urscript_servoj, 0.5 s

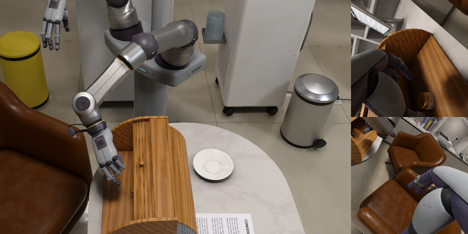R joints -37 17 112 -37 29 29, 471 -20 298, 0 0 -100, 86 51 0, 106, tips 16 -12 136, 28 115 137, 6 116 138, -18 116 134. L joints 7 59 61 -79 70 76, 654 499 113, -33 36 -87, -59 -80 -11, 38, tips 16 -10 137, 26 -92 138, 6 -36 98, -11 -30 88. Camera 1242 1202 1228, -56 -46 -68, -68 73 6
servoj([-0.6423, 0.3021, 1.9526, -0.6388, 0.5140, 0.5086]) # right
rq_move(0) # right
set_thumb([0.016, -0.012, 0.136]) # right
set_index([0.028, 0.115, 0.137]) # right
set_middle([0.006, 0.116, 0.138]) # right
set_ring([-0.018, 0.116, 0.134]) # right
servoj([0.1289, 1.0377, 1.0592, -1.3754, 1.2142, 1.3213]) # left
rq_move(164) # left
set_thumb([0.016, -0.010, 0.137]) # left
set_index([0.026, -0.092, 0.138]) # left
set_middle([0.006, -0.036, 0.098]) # left
set_ring([-0.011, -0.030, 0.088]) # left

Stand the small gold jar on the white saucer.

servoj([-0.6420, 0.3025, 1.9517, -0.6368, 0.5142, 0.5068]) # right
servoj([0.1648, 1.1328, 0.9990, -1.4523, 1.2464, 1.1817]) # left
set_thumb([0.016, -0.011, 0.136]) # left
set_middle([0.005, -0.037, 0.099]) # left
